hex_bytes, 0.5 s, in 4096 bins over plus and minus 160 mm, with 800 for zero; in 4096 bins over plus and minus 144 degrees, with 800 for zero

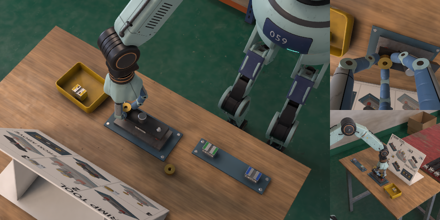R -94 1113 644, 0 100 0, 69 0 -72, 25, tips 0 -20 147, 18 10 147, -18 10 148. Base. Camera 1191, 1 87 50, 100 -1 0

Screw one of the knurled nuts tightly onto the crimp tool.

7FD7FE80D800800A32F158008397DA7947C47C48667C07BC800800800
